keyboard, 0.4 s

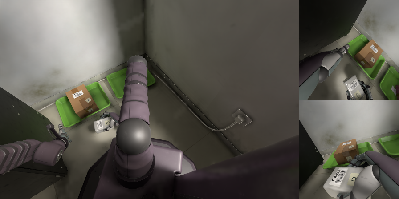R -314 919 357, -77 57 -28, -38 -6 92, 69, tips 16 3 140, 21 86 140, 4 86 140, -12 85 136, -27 85 120. L -380 743 279, 42 55 73, 82 -58 -4, 32, tips 61 -118 83, 27 -159 110, 4 -171 116, -18 -161 111, -41 -134 99. Camera 1035, 0 85 52, 100 0 0

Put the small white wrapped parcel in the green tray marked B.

R> r3 w87 e12 x15 L> x1
